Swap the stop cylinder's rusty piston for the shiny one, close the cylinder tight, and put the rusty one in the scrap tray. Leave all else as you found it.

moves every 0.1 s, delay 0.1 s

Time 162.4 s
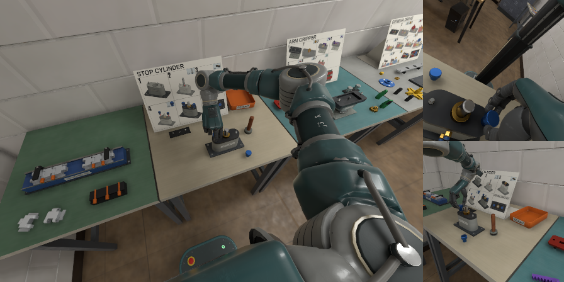C555 R501636355500600500509500400018t512529624i524561625m506563625r490543556l478541551e551561330 E480555

R499501499500558500500t505516496i498494498e542501487
R499501499500559500500
R500501499500559500500e547496480
R500501500501559500500
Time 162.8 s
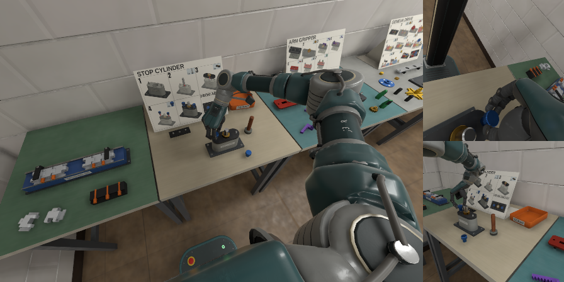C555 R501636355501600500435501424019t514529624i524561625m507563625r490543556l478541551e567561326 E480555

R501501500501558500500
R501501500501555501500e535489478
R501501500500546501500e523483485
R501501500500537500500
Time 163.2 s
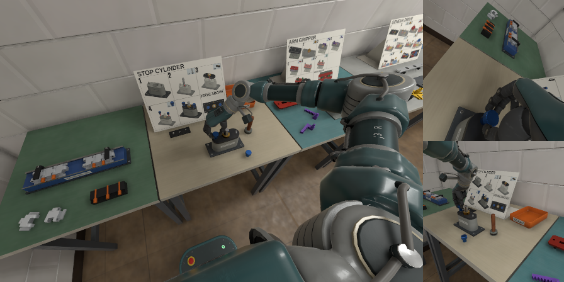C555 R501636355501600500400501490018t515529624i524562625m507563625r490543556l478541551e584558317 E480555

R501502500501532500500
R501502500501530500500e503479497
R501501500500528500500t503516495i498491497
R501501500500525500500
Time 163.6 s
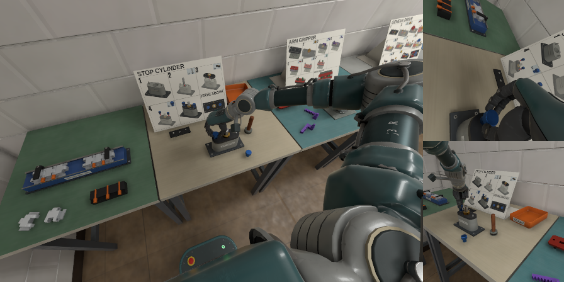C555 R501636355500600500406500533019t516529624i524563625m507563625r490543556l478541551e587550315 E480555

R501501499500524500500
R501501499500524500500
R501502499500529499500
R501501499500536499500
